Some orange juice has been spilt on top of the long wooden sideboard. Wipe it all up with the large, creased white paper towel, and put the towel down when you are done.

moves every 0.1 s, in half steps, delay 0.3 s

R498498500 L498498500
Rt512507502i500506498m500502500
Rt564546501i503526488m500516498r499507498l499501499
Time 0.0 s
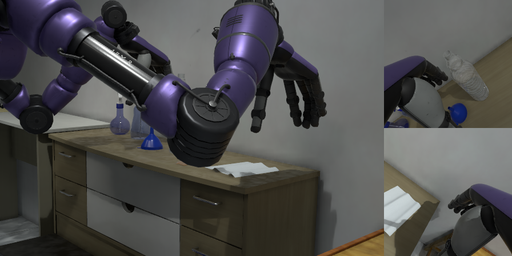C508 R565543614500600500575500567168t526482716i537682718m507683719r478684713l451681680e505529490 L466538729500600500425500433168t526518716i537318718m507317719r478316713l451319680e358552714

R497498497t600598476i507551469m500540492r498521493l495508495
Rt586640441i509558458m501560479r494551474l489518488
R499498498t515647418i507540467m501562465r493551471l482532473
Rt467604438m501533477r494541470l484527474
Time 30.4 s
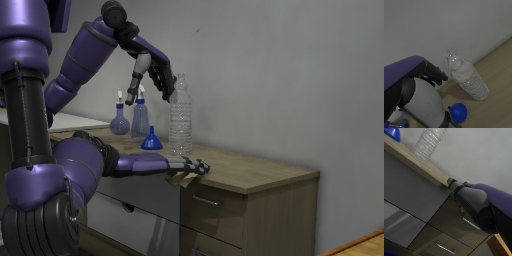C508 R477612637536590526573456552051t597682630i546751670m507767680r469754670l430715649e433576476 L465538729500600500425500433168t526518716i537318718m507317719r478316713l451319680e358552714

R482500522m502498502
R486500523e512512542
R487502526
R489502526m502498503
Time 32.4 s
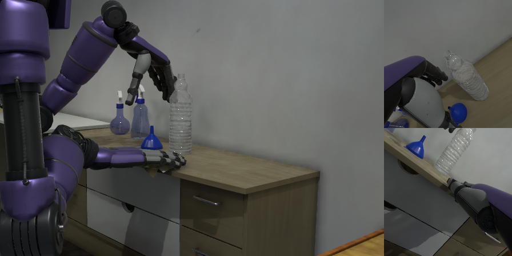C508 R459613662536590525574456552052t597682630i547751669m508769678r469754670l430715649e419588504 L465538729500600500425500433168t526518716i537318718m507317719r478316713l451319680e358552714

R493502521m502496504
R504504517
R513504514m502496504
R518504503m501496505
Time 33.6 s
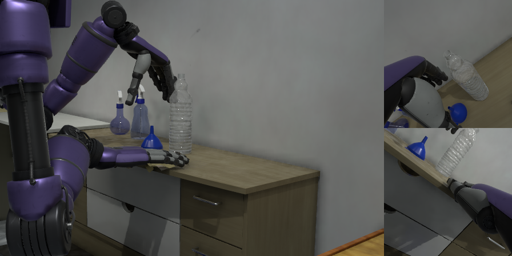C508 R463613664536590526572456554052t597682630i548751669m511769678r469754670l430715649e422588507 L466538729500600500425500433168t526518716i537318718m507317719r478316713l451319680e358552714

R521504476m496496505
R521502474e521494497
R519502474
R519502474m497495505
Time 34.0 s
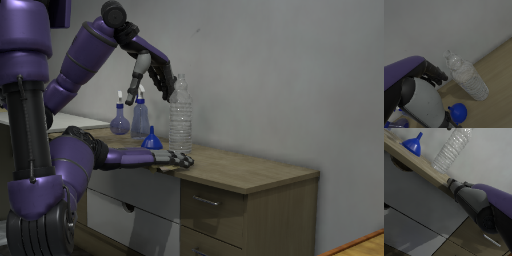C508 R467613660536590526572456554052t597682630i547751669m509768678r469754670l430715649e425586501 L465538729500600500425500433168t526518716i537318718m507317719r478316713l451319680e358552714

R519504474
R521504474
R521504474m497496505
R519504474e521494497
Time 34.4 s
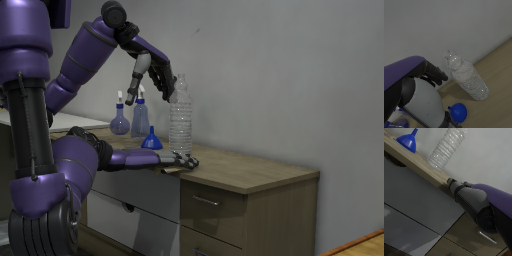C508 R471612655535590526572456554052t597682630i547751669m508768679r469754670l430715649e428584496 L465538729500600500425500433168t526518716i537318718m507317719r478316713l451319680e358552714

R519502474
R521502476
R521502476
R521502476
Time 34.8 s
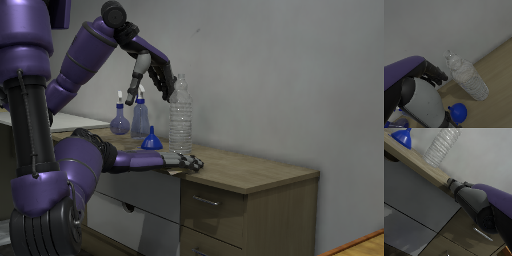C508 R475613650536590526572456554052t597682630i547751669m507769678r469754670l430715649e431582490 L465538729500600500425500433168t526518716i537318718m507317719r478316713l451319680e358552714

R523502475m498496504
R526502478
R529504483e530494504
R538504487
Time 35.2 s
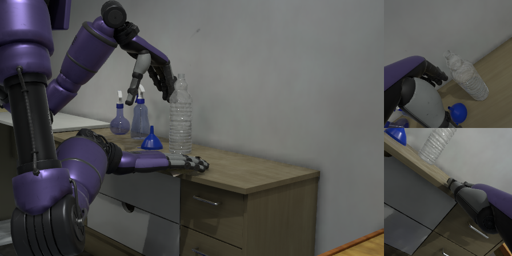C508 R479612646535590526572456554052t597682630i547751669m507768679r469754670l430715649e433580486 L465538729500600500425500433168t526518716i537318718m507317719r478316713l451319680e358552714

R548502492
R558502492m499496504
R565504490
R568504491e551484509
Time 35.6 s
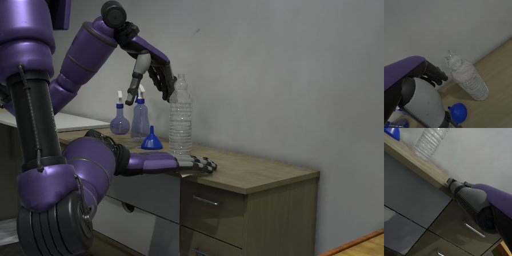C508 R486613643536590526572456554052t597682630i547751669m507768678r469754670l430715649e438578482 L465538729500600500425500433168t526518716i537318718m507317719r478316713l451319680e358552714

R571504489
R569502489
R563496489
R537470493496504507500i500499501e550488523
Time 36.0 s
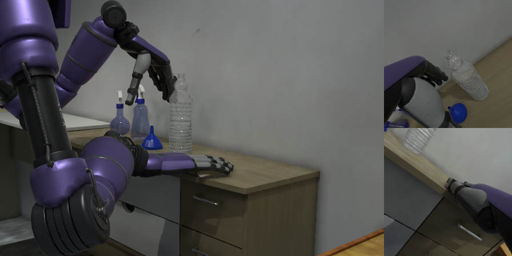C508 R500613642536590526572456554052t597682630i547751669m508768678r469754670l430715649e445574480 L465538729500600500425500433168t526518716i537318718m507317719r478316713l451319680e358552714

R510438492493504511500m499496505
R494416482493502511500m500500501
R489408472491500510500m501503497
R491404465491500510500m501503496e556480525
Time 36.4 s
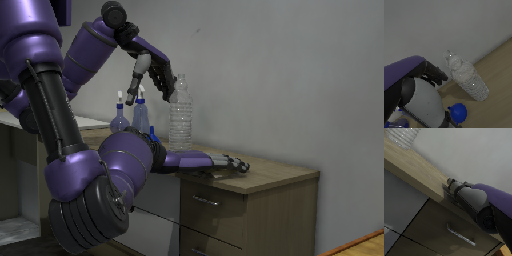C508 R510609640533591524573459554050t597682630i547751670m506765682r469754670l430715649e454570479 L466538729500600500425500433168t526518716i537318718m507317719r478316713l451319680e358552714

R489406462491502512500
R489418464489502510500
R489434470490500508500e545484534
R494462484m500501500
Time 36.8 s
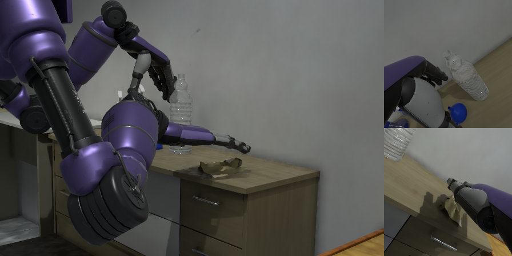C508 R507590634526594520577467555051t597682630i547750670m507767679r469754670l430715649e462566480 L466538729500600500425500433168t526518716i537318718m507317719r478316713l451319680e358552714

hold
hold
hold
hold
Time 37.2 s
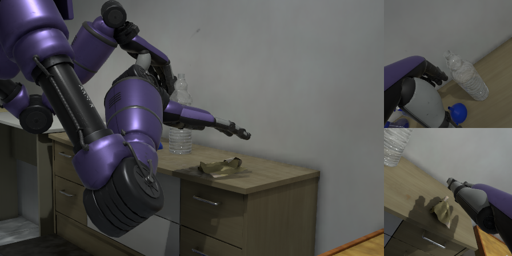C508 R505578628521596516578473556052t597682630i547750670m507769678r469754670l430715649e469562482 L465538729500600500425500433168t526518716i537318718m507317719r478316713l451319680e358551714

hold
R499498498
R499496498
hold
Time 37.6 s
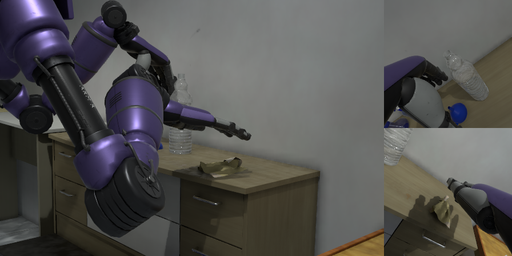C508 R505579629521596515578474557052t597682630i547750670m507769678r469754670l430715649e470563483 L465538729500600500425500433168t526518716i537318718m507317719r478316713l451319680e358552714

hold
hold
R476526490503502497500
R451554481504506493500
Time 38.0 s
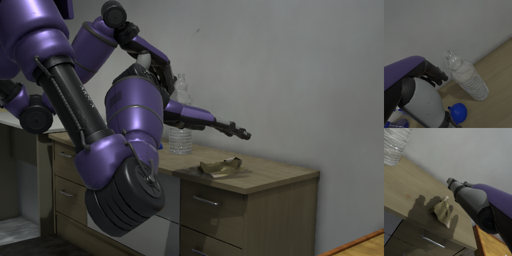C508 R505578628522596515578474557052t597682630i547750670m507769678r469754670l430715649e470563483 L465538729500600500425500433168t526518716i537318718m507317719r478316713l451319680e358552714

R434574477507506489500
R430578476507506489500e422522459
R438578476504506491500
R451572481504504493500
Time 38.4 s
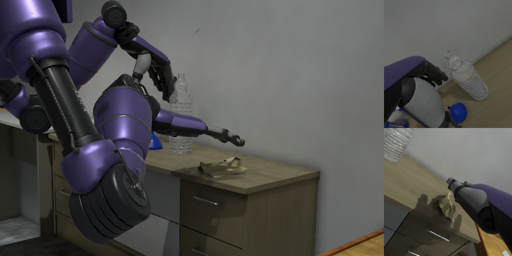C508 R499586626525595517579470553052t597682630i547751670m507769678r469754670l430715649e463565479 L465538728500600500425499433168t526518716i537318718m507317719r478316713l451319680e358552714

R470568490503500497500e468508488
R486562497500500498500
R500556500500500498500
R504546501502498499500e503498503
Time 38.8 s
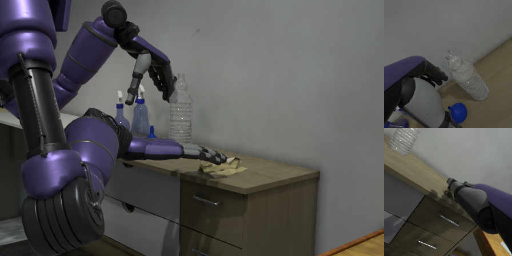C508 R488601622534592521578460548052t597682630i547750670m507769679r469754670l430715649e445568468 L465538729500600500425499433168t526518716i537318718m507317719r478316713l451319680e358551714

R496526507
R487506517
R474500530m501499501
R465500541m501498501e492536562
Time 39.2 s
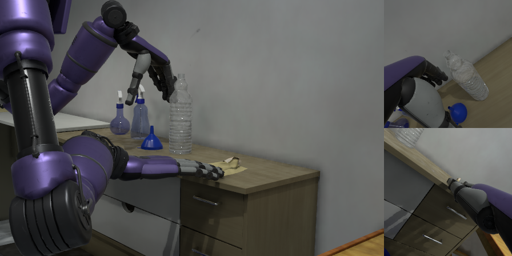C508 R488612623537590522577457548052t597682630i547751669m507769678r469754670l430715649e440569466 L465538729500600500425500433168t526518716i537318718m507317719r478316713l451319680e358552714

R459500547
R455500555m501498502
R451500555m502498502e483536576
R452502552m502498502
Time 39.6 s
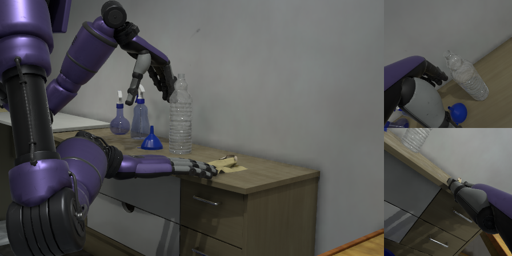C508 R483612630537590523577457547052t597682630i546752669m507769677r469754670l430715649e436573472 L465538729500600500425500433168t526518716i537318718m507317719r478316713l451319680e358552714

R452502552i501499502e484528570
R451502554m501498502
R458502551m501498503
R466502543i501498502e493516558
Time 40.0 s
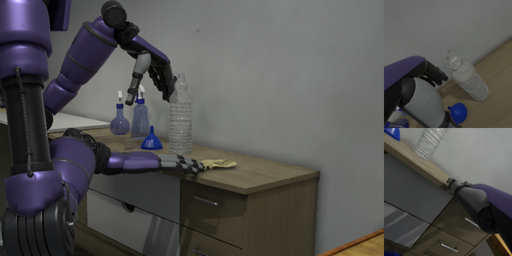C508 R473612642537590522577456547052t597682630i546751669m508769677r469754670l430715649e428581486 L466538729500600500425500433168t526518716i537318718m507317719r478316713l451319680e358552714

R476502529
R480502520
R485502517
R486502515
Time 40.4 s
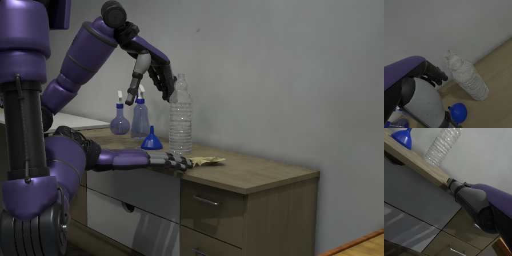C508 R464612653538590522577456546052t597682630i547751669m508768678r469754670l430715649e422586498 L465538729500600500425500433168t526518716i537318718m507317719r478316713l451319680e358552714

R486502515m501498503
R485502517e510504532
R489502518
R496500517i501498501
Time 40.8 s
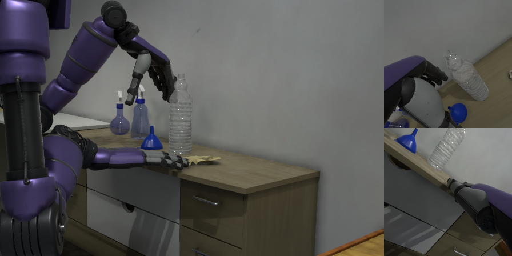C508 R461612657537590523577456547052t597682630i547751669m508769678r469754670l430715649e420588503 L466538729500600500425500433168t526518716i537318718m507317719r478316713l451319680e358552714

R503502513
R510502509
R515502500m501498502
R515502489i501500501
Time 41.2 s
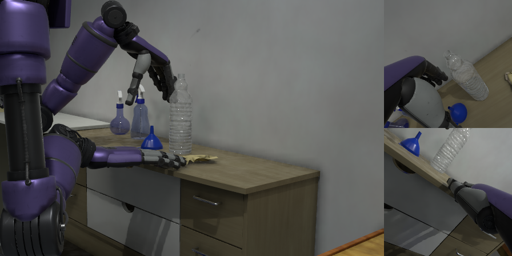C508 R459612661537590523577456547051t597682630i547750670m508768679r469754670l430715649e419588507 L465538729500600500425500433168t526518716i537318718m507317719r478316713l451319680e358552714

R517504484
R517504482
R517502482i499499502m498498502
R518502480e521496499
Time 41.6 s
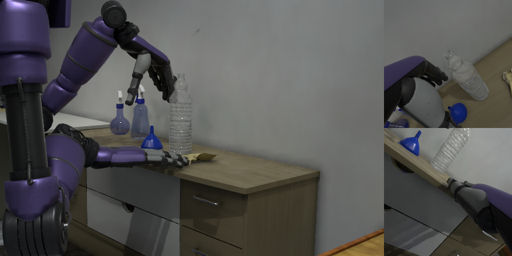C508 R462612661537590523576456548052t597682630i548751669m510769678r469754670l430715649e420588507 L465538729500600500425500433168t526518716i537318718m507317719r478316713l451319680e358552714

R518504478i498499501m497498502
R518502478m497498503
R516500479
R516500479i498498502
